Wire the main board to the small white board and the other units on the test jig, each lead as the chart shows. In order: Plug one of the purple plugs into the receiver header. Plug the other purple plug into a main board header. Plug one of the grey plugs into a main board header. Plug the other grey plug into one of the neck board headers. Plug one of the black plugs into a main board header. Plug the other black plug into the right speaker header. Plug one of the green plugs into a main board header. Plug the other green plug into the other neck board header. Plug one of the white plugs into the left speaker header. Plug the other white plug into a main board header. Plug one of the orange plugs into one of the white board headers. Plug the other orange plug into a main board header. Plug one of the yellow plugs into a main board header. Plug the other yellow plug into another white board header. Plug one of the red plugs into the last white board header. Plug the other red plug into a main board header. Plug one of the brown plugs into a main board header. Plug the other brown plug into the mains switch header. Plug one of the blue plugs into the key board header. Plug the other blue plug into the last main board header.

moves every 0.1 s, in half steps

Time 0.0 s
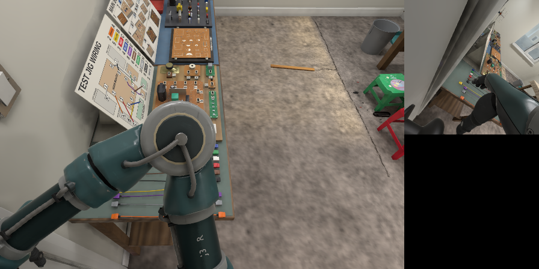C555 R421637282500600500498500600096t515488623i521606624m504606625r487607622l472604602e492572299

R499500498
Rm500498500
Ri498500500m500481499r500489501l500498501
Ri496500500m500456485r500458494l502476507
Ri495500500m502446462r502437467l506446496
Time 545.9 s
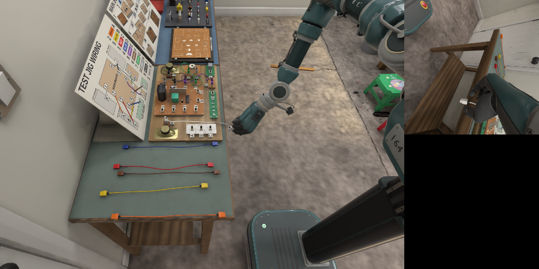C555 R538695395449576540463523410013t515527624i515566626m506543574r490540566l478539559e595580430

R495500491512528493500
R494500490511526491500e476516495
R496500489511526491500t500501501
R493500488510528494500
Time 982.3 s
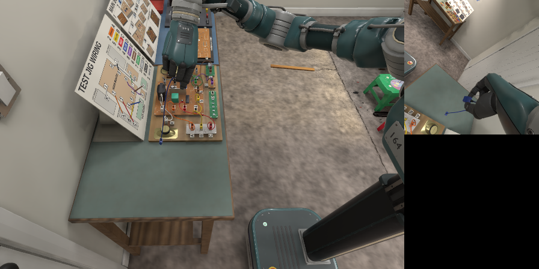C555 R491608366479598500501500400003t516534624i516560626m507545563r489543556l478542551e559602413

R564502502499500510500
R565502501500500512500
R567502505500500512500
R569502508499500510500
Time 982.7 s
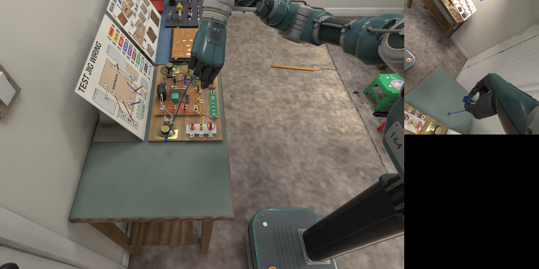C555 R505608368470596500501500400003t516534624i516560626m507545563r489543556l478542551e575602422

R569504508499500510500e589484534
R568504509501500509500t501514495
R566504510501498509500e578514508
R564504511501498509500
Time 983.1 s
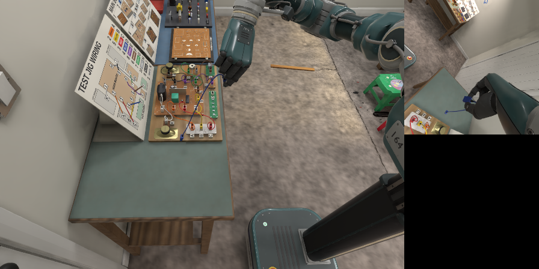C555 R519609370463593499502500400003t516534624i516560626m507545563r489543556l478542551e594601427

R564508514501500509500
R563510517501500509500
R562512520501500509500
R560514523501500509500
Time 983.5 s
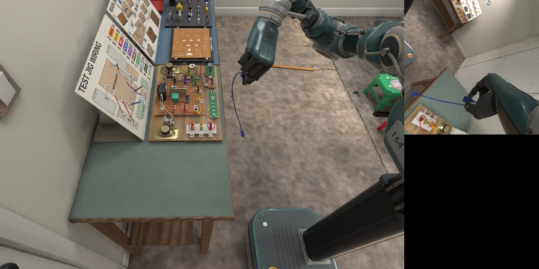C555 R532611374455590499502500400003t516534624i516560626m507545563r489543556l478542551e607615420

R557516527501500509500
R556520530501500509500e566544458
R552522530500500507500e575528461
R549526532500500507500e578516464
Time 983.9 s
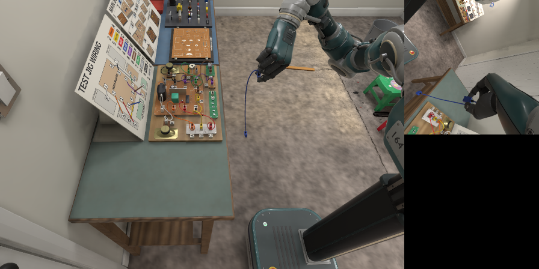C555 R544615381449586499502500400003t516534624i516560626m507545563r489543556l478542551e622625411

R543528535501500509500e577510462
R539528535501500509500
R534532536501500509500e565502460
R527538535501500509500e562496464
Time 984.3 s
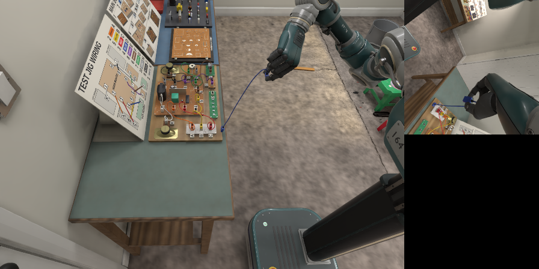C555 R552622389443582499502500400003t516534624i516560626m507545563r489543556l478542551e637627402

R522542538501502506500
R516544539501502506500
R509548539501500509500
R505550536501500509500
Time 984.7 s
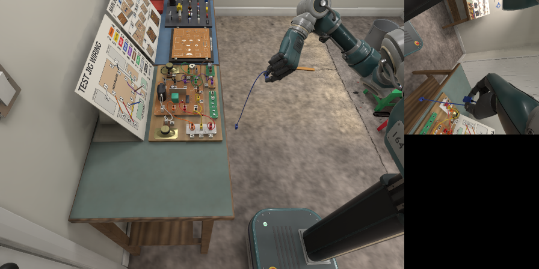C555 R555632398437578499501500400003t516534624i516560626m507545563r489543556l478542551e644629394

R504550535501500506500
R502550536501500506500
R495550535501500506500
R488550535500500504500
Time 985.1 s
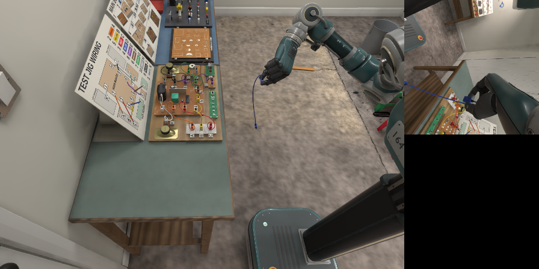C555 R554643407434575499502500400003t516534624i516560626m507545563r489543556l478542551e645632390

R482550533500500504500
R479548531500500504500
R477546527500500504500
R477546527502502503500
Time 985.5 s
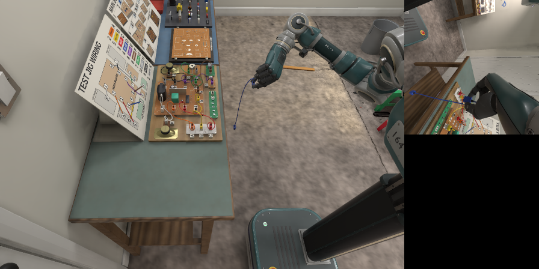C555 R550654414431572499502500400003t516534624i516560626m507545563r489543556l478542551e641634391

R476542526502502503500
R475538524e468510509
R475534521501500502500
R476530518
